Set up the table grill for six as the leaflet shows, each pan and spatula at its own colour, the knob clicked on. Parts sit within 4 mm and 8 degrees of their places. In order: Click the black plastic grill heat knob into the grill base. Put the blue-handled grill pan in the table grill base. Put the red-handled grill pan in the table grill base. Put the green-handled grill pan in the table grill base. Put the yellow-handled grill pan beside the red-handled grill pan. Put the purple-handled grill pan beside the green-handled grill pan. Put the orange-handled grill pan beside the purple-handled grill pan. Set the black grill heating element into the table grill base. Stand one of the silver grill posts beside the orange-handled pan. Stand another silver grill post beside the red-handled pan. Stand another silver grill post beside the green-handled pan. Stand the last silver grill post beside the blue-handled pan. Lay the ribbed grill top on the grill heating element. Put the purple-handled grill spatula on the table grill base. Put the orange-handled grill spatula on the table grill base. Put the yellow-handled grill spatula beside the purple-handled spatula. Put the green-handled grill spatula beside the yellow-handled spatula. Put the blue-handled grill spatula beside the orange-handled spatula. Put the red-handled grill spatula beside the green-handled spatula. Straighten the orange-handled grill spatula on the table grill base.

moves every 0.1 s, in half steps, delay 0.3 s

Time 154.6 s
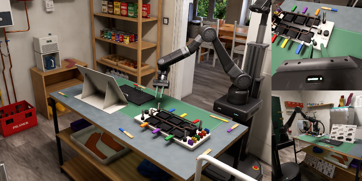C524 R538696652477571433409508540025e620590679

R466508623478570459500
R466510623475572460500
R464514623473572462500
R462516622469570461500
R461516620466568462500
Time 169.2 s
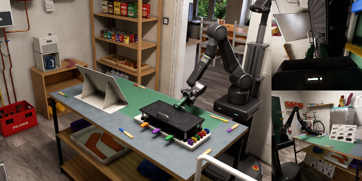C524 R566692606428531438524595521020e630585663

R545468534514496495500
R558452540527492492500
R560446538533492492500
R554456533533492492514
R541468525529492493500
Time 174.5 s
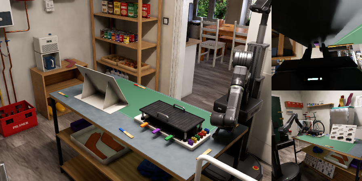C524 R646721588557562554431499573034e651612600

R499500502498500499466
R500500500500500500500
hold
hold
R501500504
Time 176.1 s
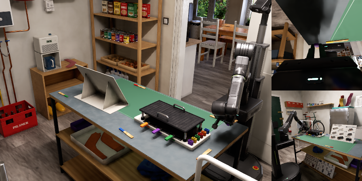C524 R641707585549574546431500573015e655601607

R407438443454500550500
R404446440452500550500
R399450436452500550500
R393456433452500550500
R389464428454500550500
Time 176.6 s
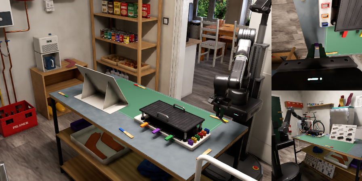C524 R617687570510599510431500572015e662584625

R385474427457500547500
R393490433463500538500
R411508446472500530500
R439520465480500520500
R465524483489500512500
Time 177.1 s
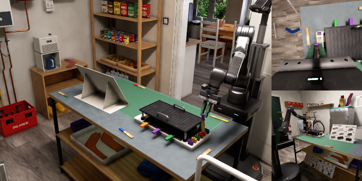C524 R587677550468590470431500572015e662581630

R485516494494500507500
hold
hold
hold
hold
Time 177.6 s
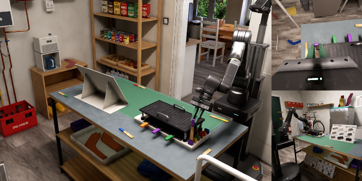C524 R575681543456580459431500572015e656587625

R499502502
R499506502
R501510502498500499500
R501510502
R501510502
R503510503
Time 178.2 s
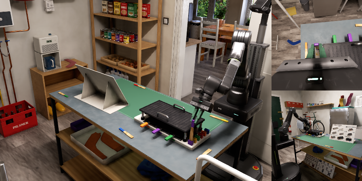C524 R575682543456580459431500572015e655587624

R501510502
R501508502
R501508502
R501508502
R501510502
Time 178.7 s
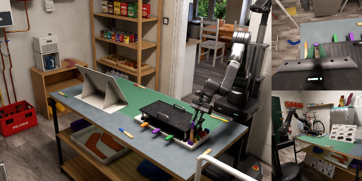C524 R575686543456580458431500572015e654588623

R499510502
R500510500
R500508500
hold
R501498502
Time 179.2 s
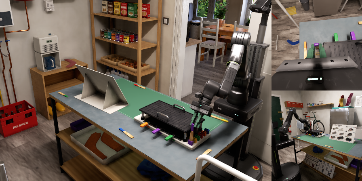C524 R575689543457580458431500572015e654589622

hold
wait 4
R501498502500500500515
R501498502500500500513
hold
hold
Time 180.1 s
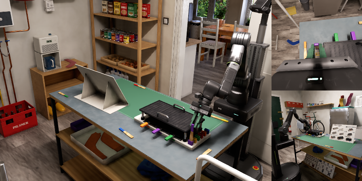C524 R575689543456580458431500572015e653589622

hold
R505488505
R510470509
R515460512
R518460511502500499500
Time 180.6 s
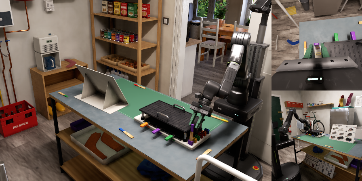C524 R575689544457580458431500572028e653589622

R529478499506500493500
R547502479512500487500
R561534462525502475500
R573562449536500464506
R567578441540500457500
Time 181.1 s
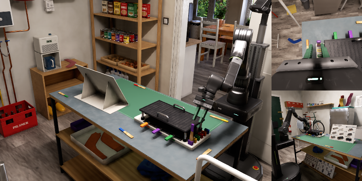C524 R581681544459582461431501572028e658585626

R551582439540500457500
R518580445534500465500
R482576452523500475500
R449564464512500485500
R434552477
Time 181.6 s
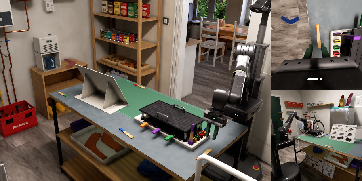C524 R597700529491599492431499573034e655603606

R438534486
R452522494
R472510497
R489502501
hold
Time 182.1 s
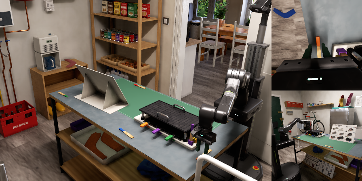C524 R583714521500600501431500573034e642635591

hold
R499502502
R501516498
R503528497
R504532499
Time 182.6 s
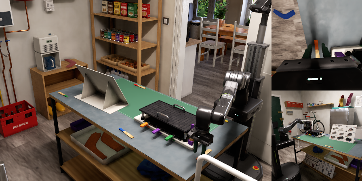C524 R581715521500600500431500573034e639639591

R503528503
R501520502
R500512500
hold
R501500502
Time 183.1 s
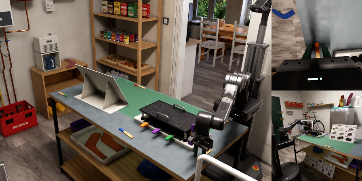C524 R581723520500600500431500573034e639643589

R501498502500500500466
hold
hold
hold
hold
hold
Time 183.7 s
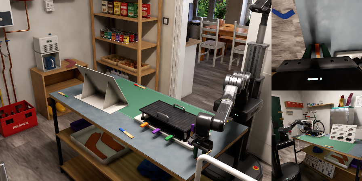C524 R581724520500600500431500573033e639644589

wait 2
R499478502
R505454503
R525428507
R551418509
R576418518498500501500
R593428524495498505500
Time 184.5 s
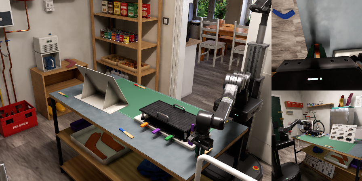C524 R581720519500600500431500573015e640642590

R602432531491500510500
R605438533488500515500
R602442545483500518500
R594448560481500518500
R571458578483500516500
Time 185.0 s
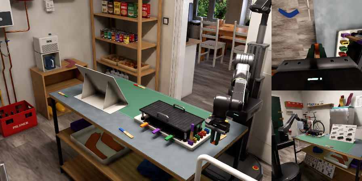C524 R602699524495600496431500573015e655611599

R545470590485500517500
R513482592486500515500
R491492589489500512500
R482498570494500507500
R484500545497500503500
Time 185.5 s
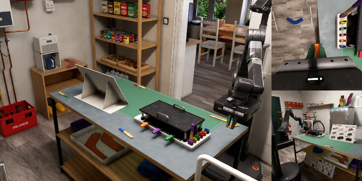C524 R624687541478595480431500573015e674583623

R490502522
hold
hold
hold
hold
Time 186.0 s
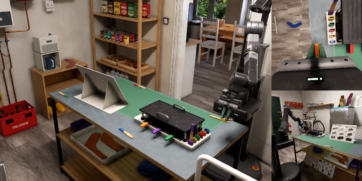C524 R621686557473592474431500572015e675576635

B499494500
B497484500
B496473500
B494463500
B492454500
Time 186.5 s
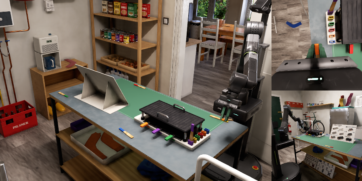C524 R620687558473593474431500572015e674576635

B491446500
B491441499
R499498502 B490437499
B489435500
B489436500
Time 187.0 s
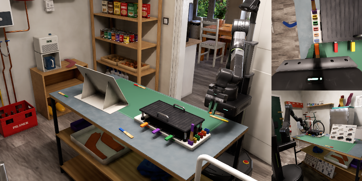C524 R606686578473593474431500573015e662576653

B490438500
B491442500
B492448500
B493456499
B494465500
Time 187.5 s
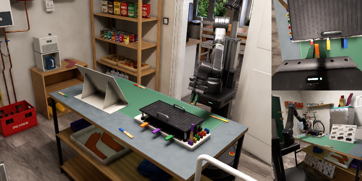C524 R586686607473593474431500573015e642576682

B496476500
B498487500
hold
hold
hold
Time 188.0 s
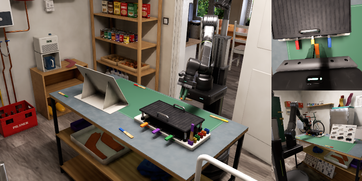C524 R574686624473593474431500573015e629576701

hold
hold
R518494501497500503500
R542488498494500507500
R565468488489500512500
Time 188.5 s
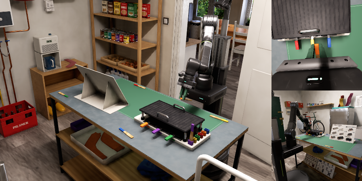C524 R574686624473593474431500573015e628576701

R577446472483500516500
R574428461478500521500
R566418451475498526500
R557412440472498530500
R549412428467500531500
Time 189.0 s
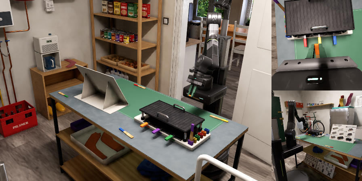C524 R589678619463586465432500573015e636573707

R540418415467500533500
R530426407467498533500
R519452404469498531500
R508480405472500530500
R494518410472500528500
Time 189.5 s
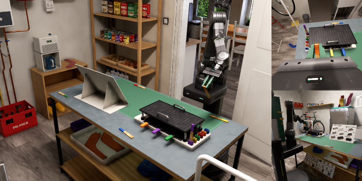C524 R603655600441559445431500573015e643571709

R485548415472500528500
R475572429472500528500
R469586443475498526500
R469586459478498523500
R475574471483500516500
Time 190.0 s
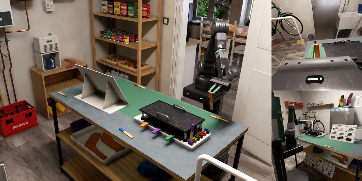C524 R604657575430526434431500573015e642583687

R484554483489500512500
R489536493494500507500
R494518499
hold
hold
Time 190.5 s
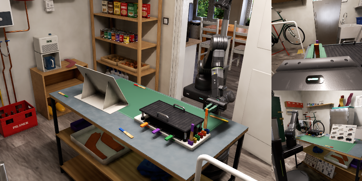C524 R598677565428503431431500572015e636604664

hold
R499500504
R499502504500500502500
R500504502
R500504502498500501500
R501506502
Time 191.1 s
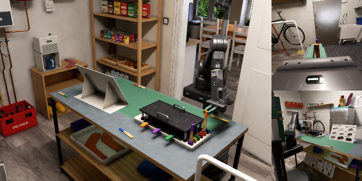C524 R597679565428502431431500572015e635606662

R501508504
R499508504
R499512504
R500498502
hold
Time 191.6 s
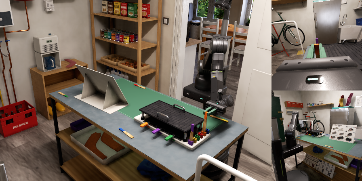C524 R597680565428500431431500572015e635608661

hold
hold
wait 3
R499494504
hold
R501500502500502498500
